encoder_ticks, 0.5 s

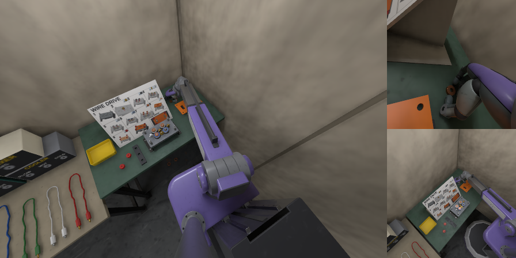R joints 12 77 217 38 -65 -79, 767 -40 1, 0 1 -100, 59 81 0, 15, tips 18 24 104, 17 71 105, 6 37 86, -9 31 78, -18 32 70. Torso joints 713. Base. Camera 16 140 826, 45 -23 -86, -46 -89 0
2184,2920,217,2477,1307,1154,15,18,24,104,17,71,105,6,37,86,-9,31,78,-18,32,70,713,0,0,2048

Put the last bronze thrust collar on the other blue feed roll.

2184,2915,218,2478,1311,1150,8,18,29,104,17,67,106,6,37,87,-9,31,78,-18,33,71,713,0,0,2048
